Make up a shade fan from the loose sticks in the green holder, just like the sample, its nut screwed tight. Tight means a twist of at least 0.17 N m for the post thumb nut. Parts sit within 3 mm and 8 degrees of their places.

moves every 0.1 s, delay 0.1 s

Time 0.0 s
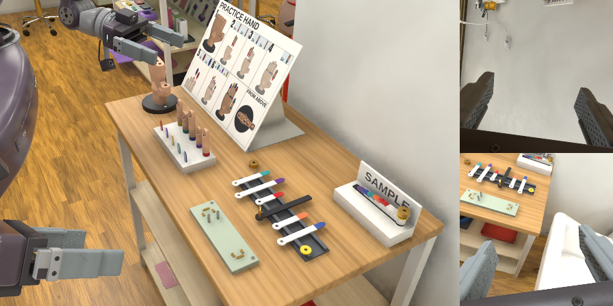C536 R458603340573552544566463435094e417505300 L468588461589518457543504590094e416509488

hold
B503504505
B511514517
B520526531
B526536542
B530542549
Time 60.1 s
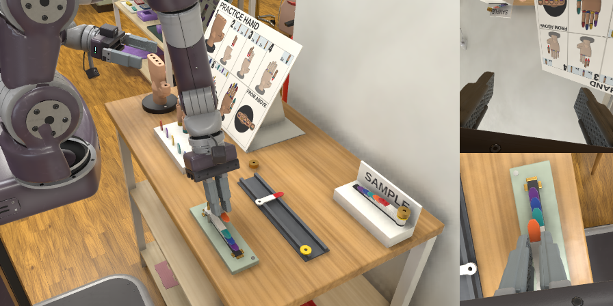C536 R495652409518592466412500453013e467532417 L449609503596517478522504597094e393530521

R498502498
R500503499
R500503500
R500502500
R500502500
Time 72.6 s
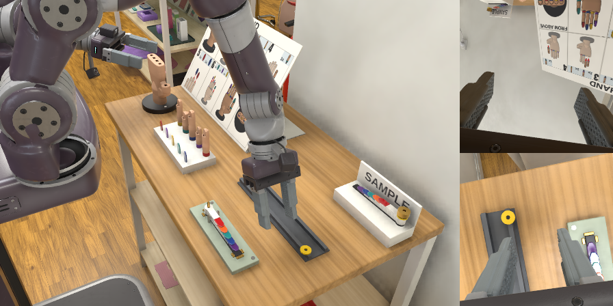C536 R525647396517593466412499453048e481532407 L449609503596518478522504597094e393530521

R530506487
R520507491
R510505496
hold
hold
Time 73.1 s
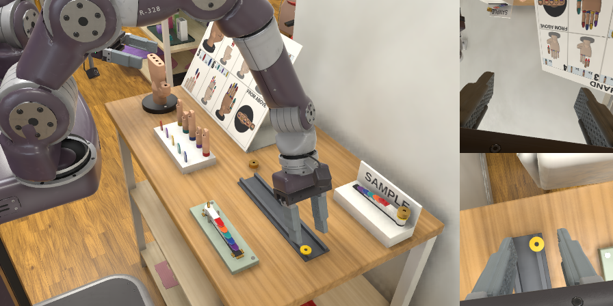C536 R536650391518592465412500453048e489538403 L449609503596518478522504597094e393530521

hold
hold
R501509500500500500487
R502518500
R501521500
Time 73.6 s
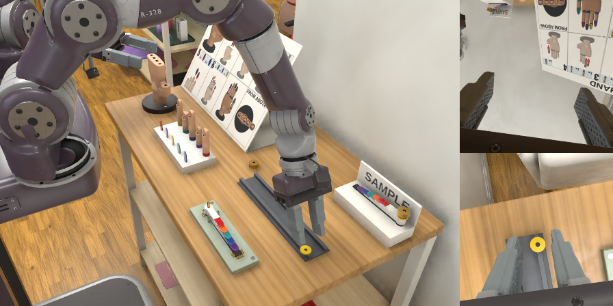C536 R537653391518592465412500453036e489540403 L449609503596517478522504597094e393530521

R500519500
R499515499
R499509499
R499504500
hold
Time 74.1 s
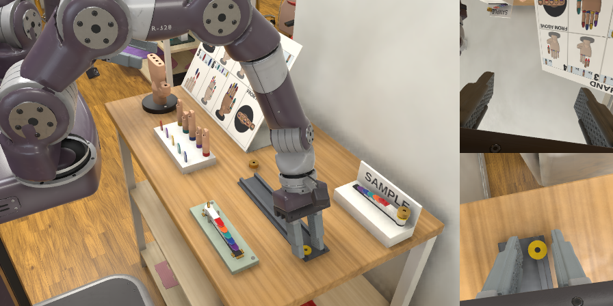C536 R537661391518592465412500453035e493547404 L449609503596518478522504597094e393530521

hold
R499499499500500500475
hold
hold
R500499500
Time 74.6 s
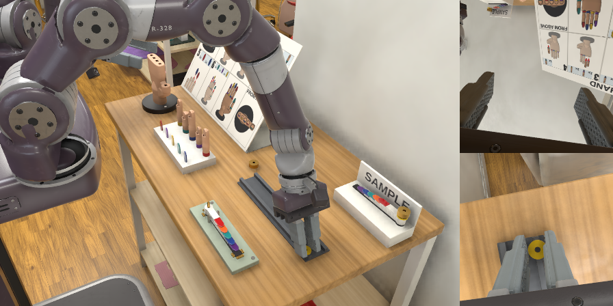C536 R537661391518592465412500453021e493548404 L449609503596517478522504597094e393530521

hold
hold
hold
R497489501
R494477503
R486470509
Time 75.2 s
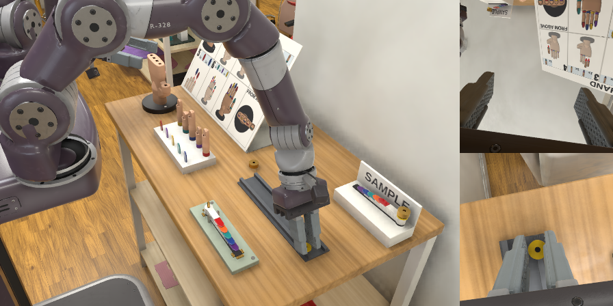C536 R537658392518592465412500453021e492546404 L449609503596518478522504597094e393530521

R476468516
R466479524
R459492529
R457499531
R457501531
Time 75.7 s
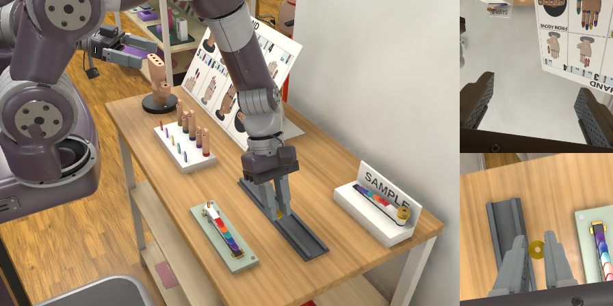C536 R523648402519592465412501453021e481534410 L449609503596517478522504597094e393530521

R459503528501499501500
R464505525
R472507519
R480509513
R490506506
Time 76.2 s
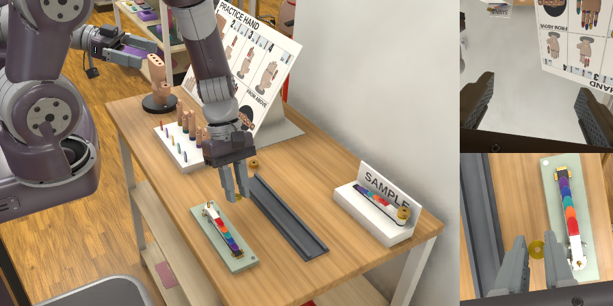C536 R504650417519592465412500452021e471533421 L449609503596517478522504597094e393530521

hold
R499500500500500500500
hold
R499499499
R498499499
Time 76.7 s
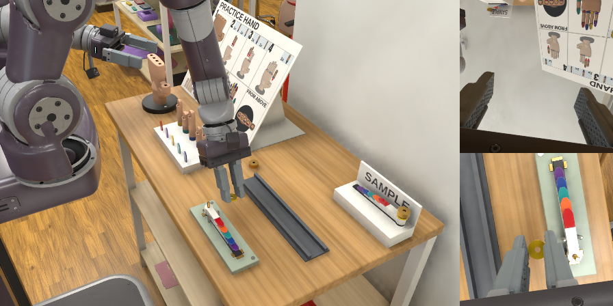C536 R501651419519592466412500452021e470534423 L449609503596517478522504597094e393530521

R491500499
R484500498
R479500498
R477501498
R480501497
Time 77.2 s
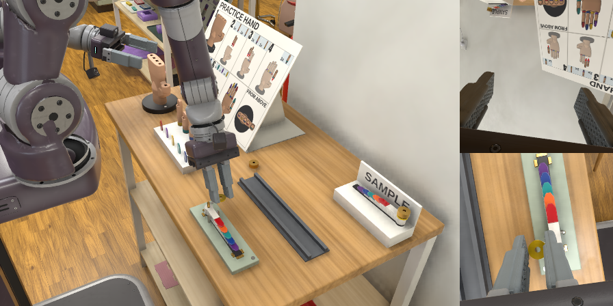C536 R494652419519592466412500452021e467533423 L449609503596517478522504597094e393530521

R486500498
R492501499
R497503499
R500503499
R500502499
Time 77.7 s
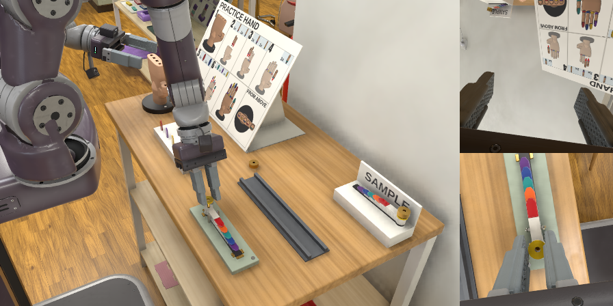C536 R489653418519592465412500452021e463533424 L449609503596517478522504597094e393530521

R500502499
R500502500
R499501500
R499500499
hold
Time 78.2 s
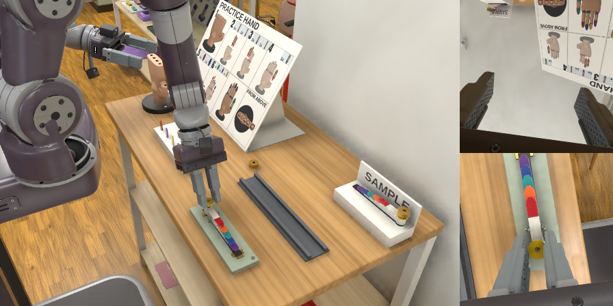C536 R489654418519592465412500453021e464534425 L449609503596517478522504597094e393530521

hold
R500502499
R500505499
R500505499
R500504499500500500514
R499502499500500500511
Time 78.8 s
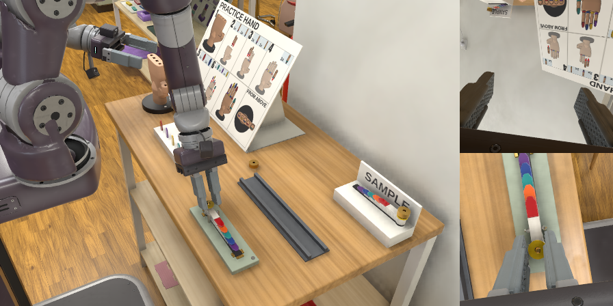C536 R489656418518592465412500452021e464536425 L449609503596517478522504597094e393530521

hold
hold
R500497500
R502488502501496500500
R503478503501492500500
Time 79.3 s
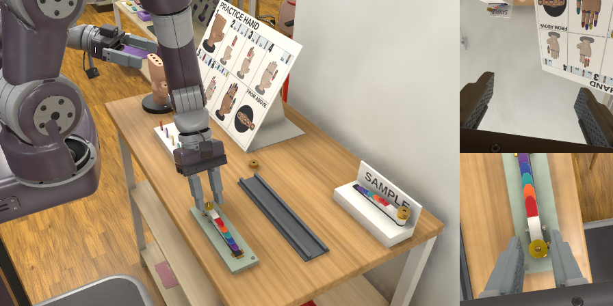C536 R489655418519592466412500452032e465536425 L449609503596517478522504597094e393530521

R504470506500487500500
R507467509500483500504
R509473512500481500500
R509481513499481500497
R508488512499481500500
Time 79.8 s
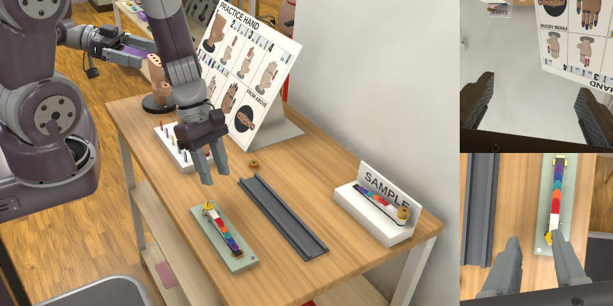C536 R493640424528592473430500429036e458524420 L449609503596517478522504597094e393530521

R508493512500481499500
R508496512501481499500
R508498512500481500500
R508499513500482500500
R509499514501481500500
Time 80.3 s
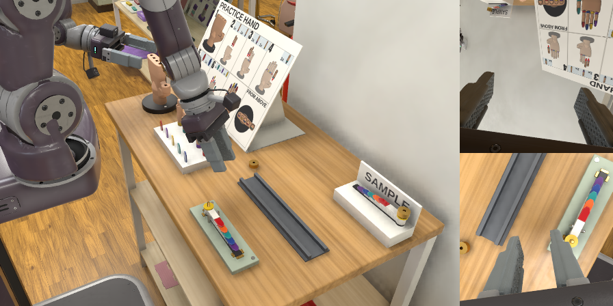C536 R497638431536592484460500408033e456521419 L449609503596517478522504597094e393530521

R509499515501481500500
R508499514500481499500
R507499514500481499500
R507499514501481500500
R508499514501481500500
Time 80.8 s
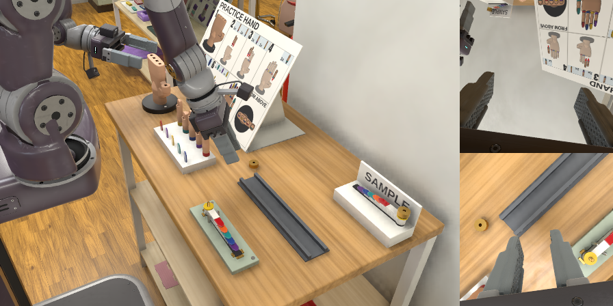C536 R502638439540592498495500400033e457522419 L449609503596517478522504597094e393530521

R508499514501481500500
R508499515501481500500
R507499514500482499500
R507498514500481499500
R507499514501481500500
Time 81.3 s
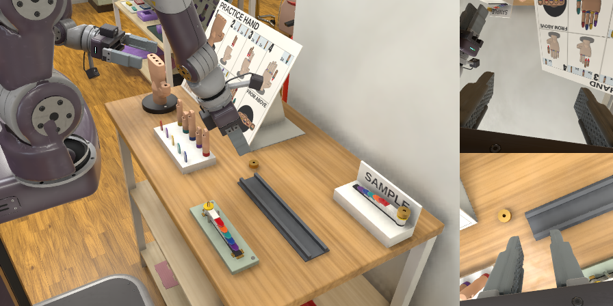C536 R506638447538592512531500405033e459524418 L449609503596517478522504597094e393530521

R507499514501481500500
R507499514501481500500
R507499514501481500500
R506499513500481500500
R506500513500481499500
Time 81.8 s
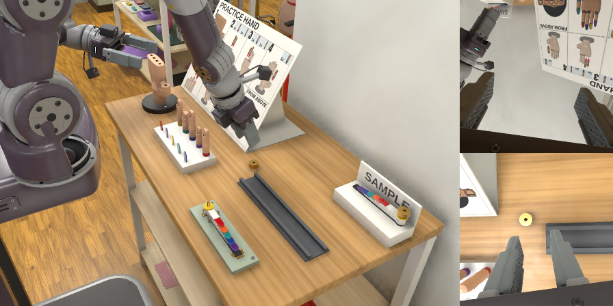C536 R510638454532592525560501420033e463525418 L449609503596517478522504597094e393530521

R507501514501481499500
R507503515501481500500
R506504515501482500500
R506504513501484500500
R505504510500487500500
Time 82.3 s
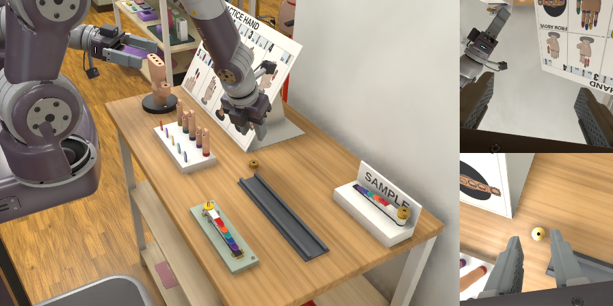C536 R514640463521591535586500449033e469529419 L449609503596518478522504597094e393530521

R503502506500492500500
hold
hold
hold
R499511500
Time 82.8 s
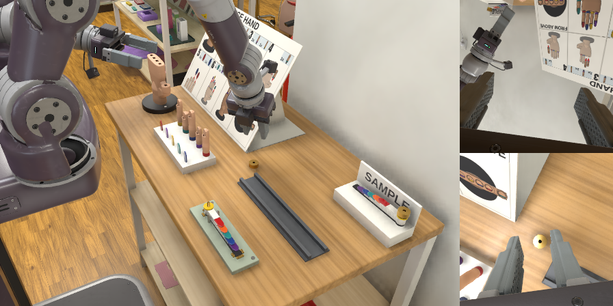C536 R515641465517592537590500457033e472531421 L449609503596517478522504597094e393530521

R499523500
R499531499
R499534499
R499531499
R499526499
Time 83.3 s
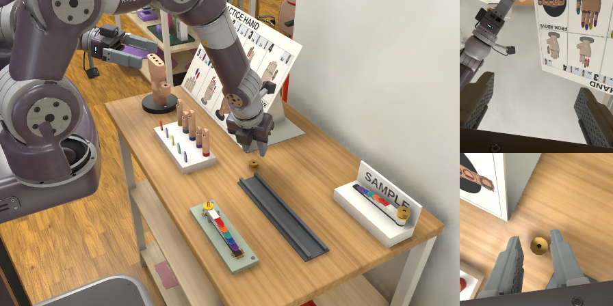C536 R515656466517592536590501457033e474543422 L449609503596518478522504597094e393530521

R499518499
R499511499
R500505499
hold
hold
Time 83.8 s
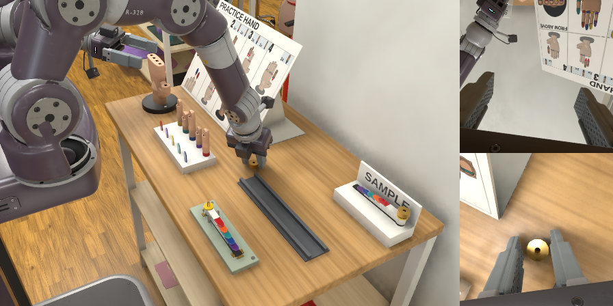C536 R515663466517591537590500457033e475551423 L449609503596517478522504597094e393530521

R499499499500500499480
hold
hold
hold
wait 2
R500489498501503500500
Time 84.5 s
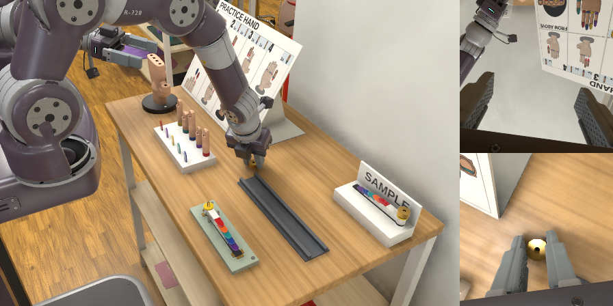C536 R515663466518591537590500457024e474552423 L449609503596517478522504597094e393530521

R499478496501506500500
R497471491500510500500
R496468487500515501500
R495472482499517501500
R494480479499518500500
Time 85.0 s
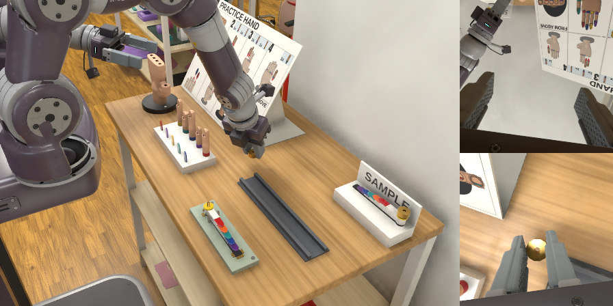C536 R514652462523591535583500444024e470541420 L449609503596517478522504597094e393530521

R492489476500518500500
R491496474500518501500
R491499472499518501500
R491500471499518500500
R490500471499518500500
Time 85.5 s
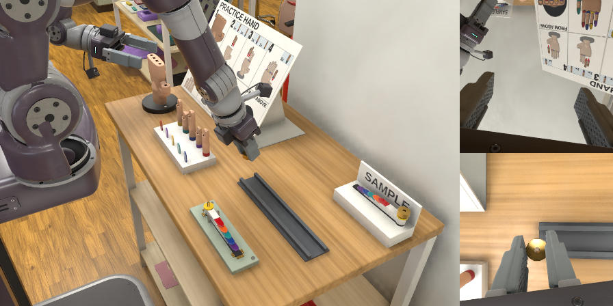C536 R511646452532591526563501422024e462534414 L449609503596517478522504597094e393530521

R490500472500518500500
R490500471500518500500
R490500471499518500500
R490501471499518500500
R490501471499518500500e492499493
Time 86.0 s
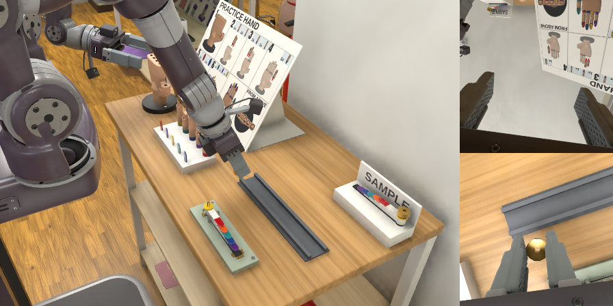C536 R505646435539591513530501405024e453534407 L449609503596517478522504597094e393530521

R490503471500518500500e498497496 Le500500500
R491506472500518500500e501498498
R492508475499515500500e502501499
R493507480499512500500e503502500 Le500500499
R495505489
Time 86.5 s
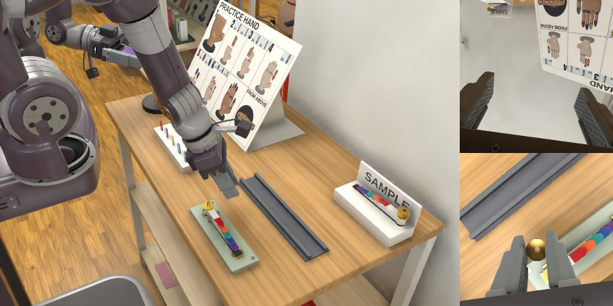C536 R500648420541591500498501400024e451534404 L449609503596517478522504597094e393530521

R498501496500502500500
hold
hold
R493500501
R486500502
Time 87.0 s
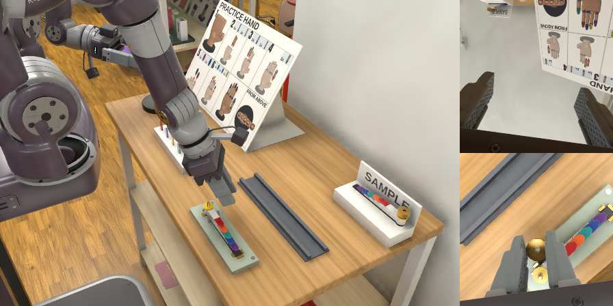C536 R499650418541591497492500400024e451534404 L449609503596517478522504597094e393530521

R482501502
R482501502
R485500502
R490500502
R495502501
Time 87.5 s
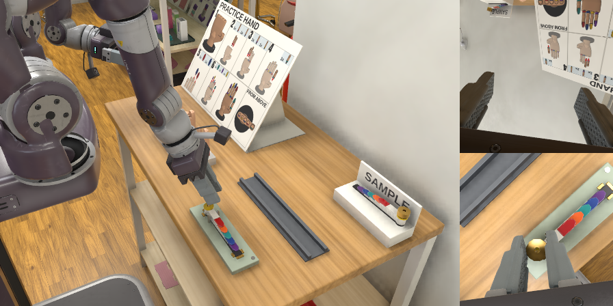C536 R491650419541591497492500400024e449532406 L449609503596517478522504597094e393530521

R498503499
R499503499
R500503499
R500503500
R500503500
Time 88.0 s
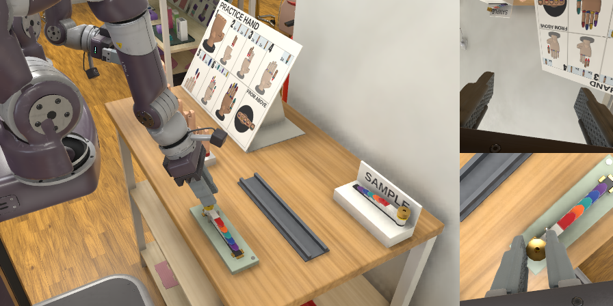C536 R489652419541591497492500400024e449533407 L449609503596517478522504597094e393530521

hold
hold
hold
R500501499e502501502
R500503499500500499514e504502503
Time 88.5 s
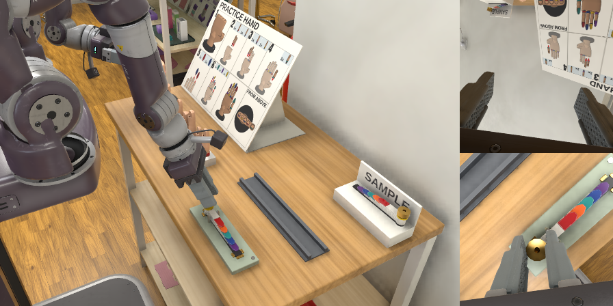C536 R489653419541591497492500400024e449534407 L449609503596517478522504597094e393530521

R500502499500501499513
hold
hold
R500500499501500502500
R499500500501500508500
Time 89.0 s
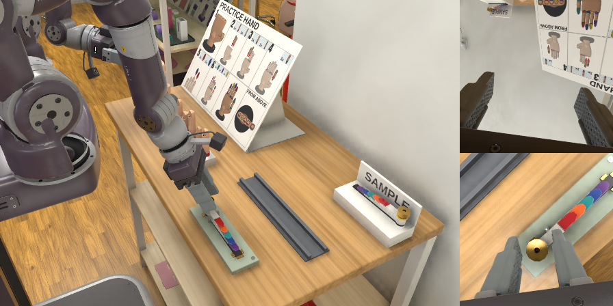C536 R489654419541591497492500400037e450535408 L449609503596517478522504597094e393530521

R497500500501500514500
R497500500502500518500
R498500500502500518500
R498500500502499517500
R498500501501499516500
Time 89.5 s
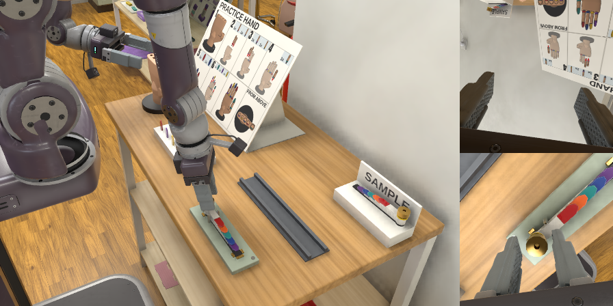C536 R488654419515599500492501400037e464530411 L449609503596517478522504597094e393530521

R498500500501500511500
hold
hold
hold
R500499500500479500500
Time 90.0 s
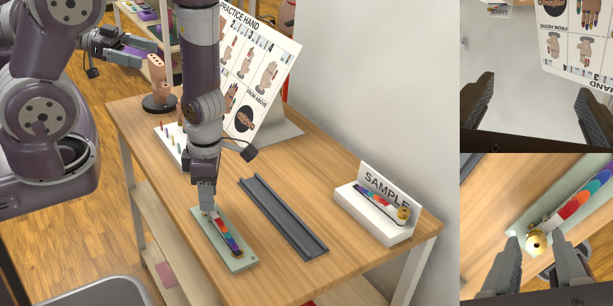C536 R488654419502600501492501400037e477528414 L449609503596517478522504597094e393530521

R501500500499457500500
R500500500499450499500
R499499500500449499500
R499499499500450500500
R500499499499450500500
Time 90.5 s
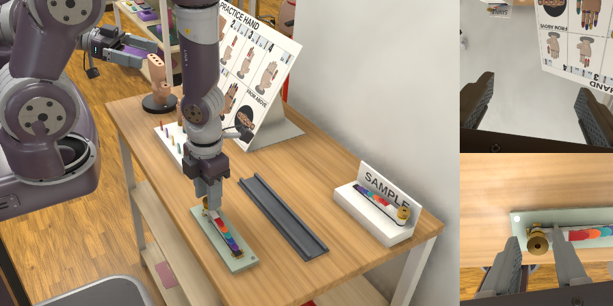C536 R488654420502600501566500425037e477528414 L449609503596517478522504597094e393530521

R500499500499450499500
R499500500500450499500
R499499499500450500500
R500499499499450500500
R500499499499450500500
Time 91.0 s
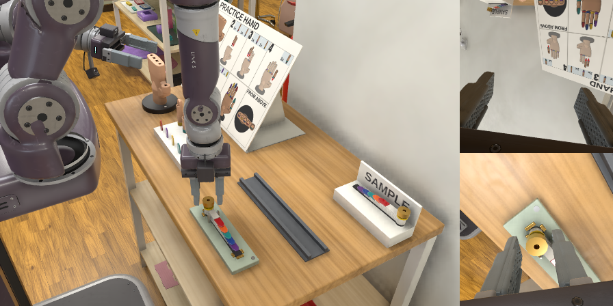C536 R488654420502600501599498512037e477528414 L449609503596517478522504597094e393530521

R500500500499451499500
R499499500500453499500
R499499500500455500500
R500499499500455500500
R499500499500452500500
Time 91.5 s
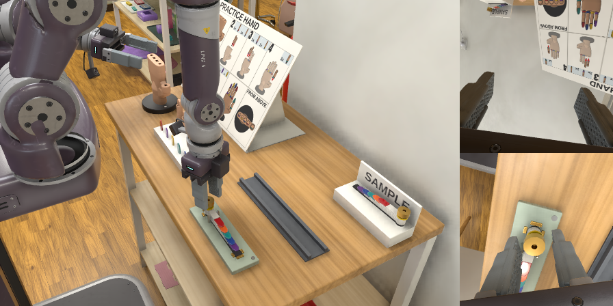C536 R488654420502600501558498581037e478528415 L449609503596517478522504597094e393530521

R499500499499451500500
R500500499499451500500
R499499499500450499500
R499499500500450499500
R500499500499450499500
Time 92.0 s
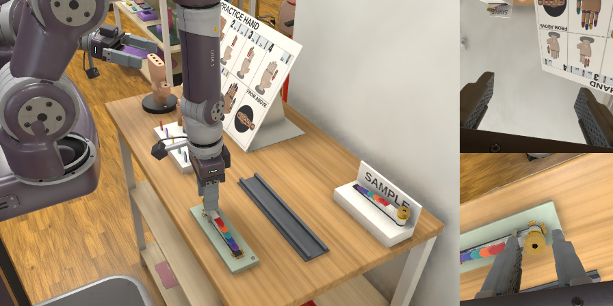C536 R488654420501600501468499595037e478528414 L449609503596517478522504597094e393530521

R500499499499450499500
R499499499499451500500
R499499499499451500500
R499500500499466499500
R500500500500486499500
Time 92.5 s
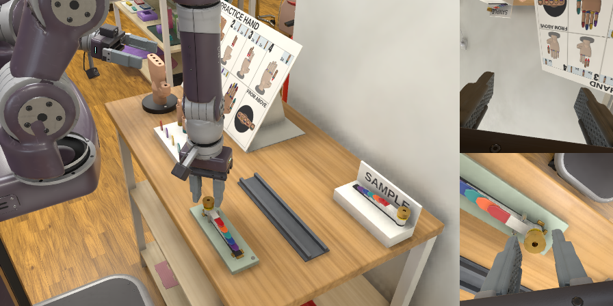C536 R488654420501600501404501529037e478528414 L449609503596517478522504597094e393530521

R499499499
R500499499500500500500
R500499499
hold
hold
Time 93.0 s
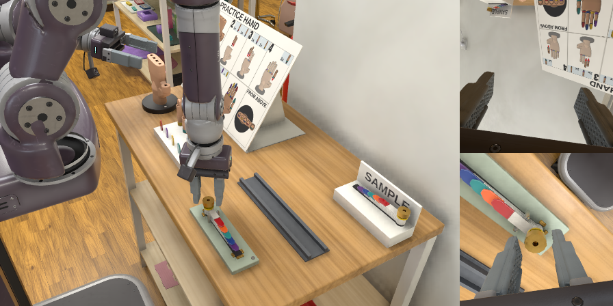C536 R488654420502600501401501516037e478528414 L449609503596517478522504597094e393530521

R499500499
R500501498500500500484
hold
hold
hold
R500500499500501500490
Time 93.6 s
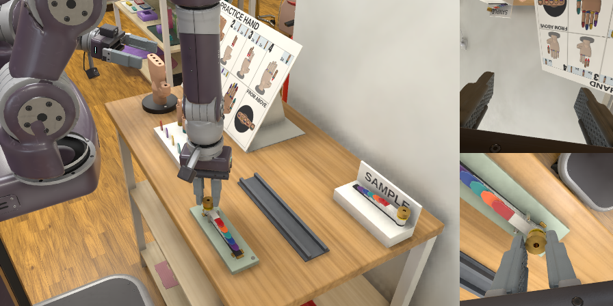C536 R488655419502600501401501516024e478528414 L449609503596517478522504597094e393530521

R500500498501517500490
R500501498501539500490
R500501498500551501500
R500501498500554501500
R501502498501555501500
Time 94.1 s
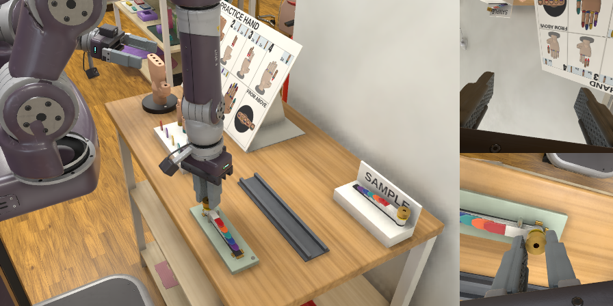C536 R488655419501600501420501560024e478528414 L449609503596517478522504597094e393530521

R500501498501556500500
R500501498500556500500
R500501498501555501500
R500501498501552501500
R501501498501549501500
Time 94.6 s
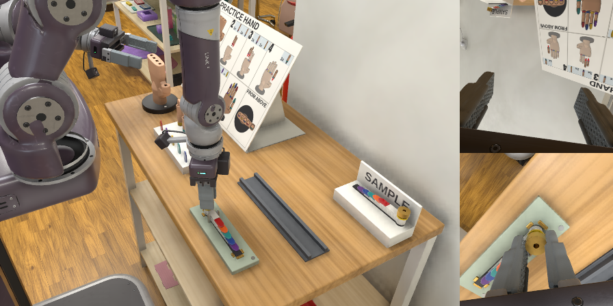C536 R488655419502600501521499598024e478528414 L449609503596517478522504597094e393530521

R501501498501548500500
R501501498501551500500
R500501498501554500500
R500501498501555500500
R500501498501554500500
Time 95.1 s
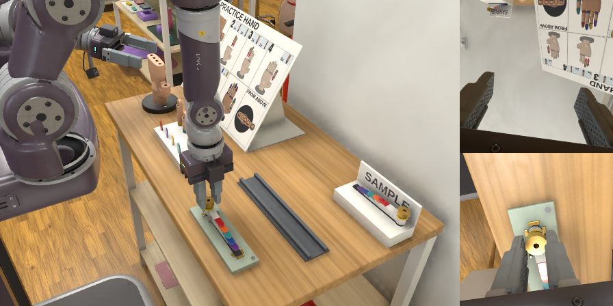C536 R488655419501600501592499538024e478528414 L449609503596517478522504597094e393530521

R501501498501555500500
R501501498501555500500
R501501498500555500500
R501501498500555500500
R501501498500555500500
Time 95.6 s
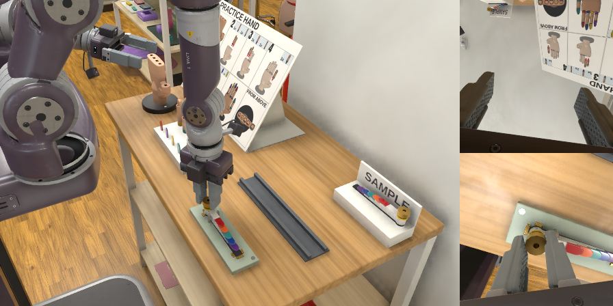C536 R488655419501600501580500440024e478528413 L449609503596517478522504597094e393530521

R501501497500555500500
R501501497500556500500
R501501497500555500500
R501501497500555500500
R501501497500555500500
